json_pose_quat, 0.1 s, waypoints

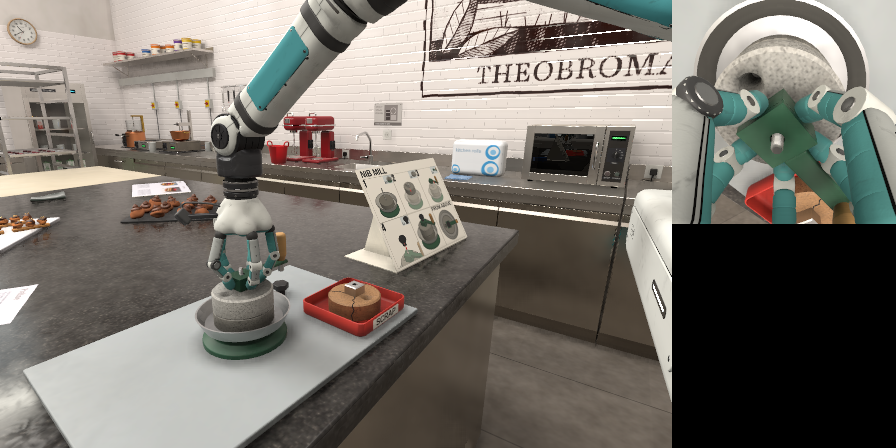R 716 -11 128, 0 3 -100, -15 -99 -2, 34, tips 0 -32 146, 25 -8 146, 13 17 146, -12 17 146, -24 -8 146. Camera 229 457 411, 51 -82 -27, -85 -53 -1
{"arm": {"position": [0.716, -0.011, 0.128], "rotation": [0.013, -0.997, 0.077, 0.001], "gripper": 0.034, "thumb": [0.000, -0.032, 0.146], "index": [0.025, -0.008, 0.146], "middle": [0.013, 0.017, 0.146], "ring": [-0.012, 0.017, 0.146], "little": [-0.024, -0.008, 0.146]}}

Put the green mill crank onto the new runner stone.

{"arm": {"position": [0.715, -0.011, 0.124], "rotation": [0.011, -0.997, 0.077, 0.001], "gripper": 0.019, "thumb": [0.000, -0.004, 0.130], "index": [-0.013, -0.003, 0.121], "middle": [-0.001, -0.007, 0.130], "ring": [0.002, -0.008, 0.127], "little": [0.015, -0.002, 0.119]}}
